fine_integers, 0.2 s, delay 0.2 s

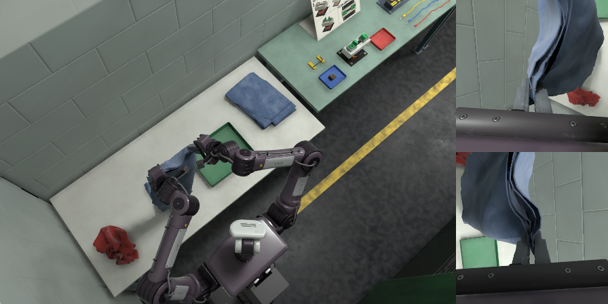R 478 -82 828, 67 31 -67, 71 1 71, 7. L 480 81 835, 67 -9 -74, -74 1 -67, 7. Base. Camera -26 169 2206, 27 -24 -93, -63 -77 1
47778,-8229,82775,17077,19661,10513,662,47967,8112,83514,-17811,18560,-7743,716,0,0,0

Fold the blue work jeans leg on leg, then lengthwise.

47718,-8240,82816,17080,19658,10501,515,47879,8112,83628,-17814,18560,-7763,511,-11,-3,1
